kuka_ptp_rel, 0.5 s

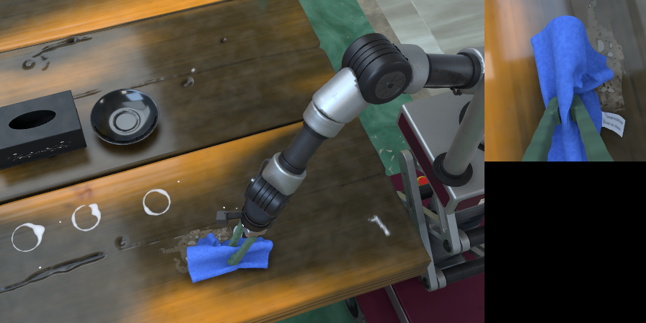R joints -88 60 11 85 -34 20 33, -21 667 782, -1 30 -95, 100 0 0, 5. Torso joints 200. Camera -688 908 2354, 49 -19 -85, -32 -95 2

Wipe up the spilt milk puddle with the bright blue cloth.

PTP_REL {A1 -0.06, A2 1.55, A3 0.58, A4 -3.71, A5 0.18, A6 1.56, A7 -0.79}
GRIP(7.1)
